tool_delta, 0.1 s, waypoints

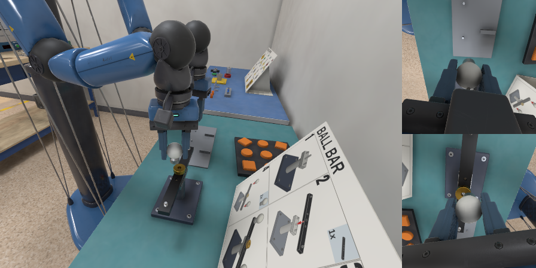R -45 266 342, 0 100 0, -99 0 -13, 37. L -10 266 537, 0 100 1, 95 0 -31, 37. Base. Camera 435, 3 53 85, 100 -6 0

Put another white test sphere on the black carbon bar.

R593520499500501427492 L411525499500499424463 B500500500
